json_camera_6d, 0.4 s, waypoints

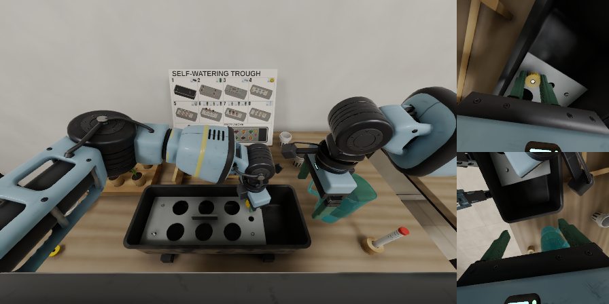R 203 103 412, 0 70 72, 0 -72 70, 99. L 71 170 543, 0 70 72, 31 68 -66, 28. Base. Head 0 46. Camera 1409, 0 -70 -72
{"right": {"position": [0.203, 0.103, 0.412], "rotation": [-1.000, 0.002, -0.001, -0.003, -0.718, 0.696], "gripper": 0.099}, "left": {"position": [0.071, 0.170, 0.543], "rotation": [0.949, -0.226, 0.220, 0.315, 0.680, -0.663], "gripper": 0.028}, "base": [0.000, 0.000, 0.000], "head": [-0.001, 0.799]}

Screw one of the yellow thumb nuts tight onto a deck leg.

{"right": {"position": [0.203, 0.103, 0.412], "rotation": [-1.000, 0.002, -0.001, -0.003, -0.718, 0.696], "gripper": 0.100}, "left": {"position": [0.071, 0.170, 0.543], "rotation": [0.906, -0.304, 0.296, 0.424, 0.648, -0.632], "gripper": 0.043}, "base": [0.000, 0.000, 0.000], "head": [-0.001, 0.799]}
